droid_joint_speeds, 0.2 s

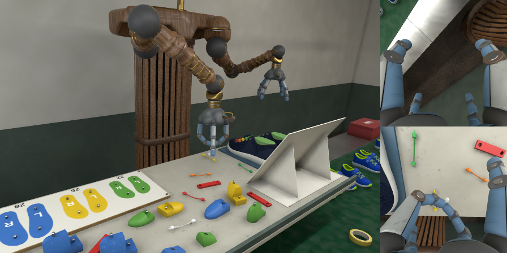R joints 35 105 -121 132 75 -60 -129, 486 -124 92, 7 -3 -100, -67 -75 -3, 0, tips 0 -8 163, 131 0 169, 0 8 163, -131 0 169. L joints -56 -66 102 135 80 -115 97, 267 604 220, 0 0 -100, 0 -100 0, 195, tips 0 110 179, 110 0 179, 0 -110 179, -110 0 179. Torso joints 494. Base. Camera 1336 -947 557, -74 60 -31, 62 79 4

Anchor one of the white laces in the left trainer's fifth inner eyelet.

[-0.17, -0.09, 0.17, -0.01, -0.06, -0.42, 1.45, 1.00, 0.000, 0.000, 0.000, 0.000, 0.000, 0.000, 0.000, 0.000, 0.000, 0.000, 0.000, 0.000, 0.00, 0.00, 0.00, 0.00, 0.00, 0.00, 0.00, 0.00, 0.000, 0.000, 0.000, 0.000, 0.000, 0.000, 0.000, 0.000, 0.000, 0.000, 0.000, 0.000, 0.000, 0.000, 0.000, 0.00]
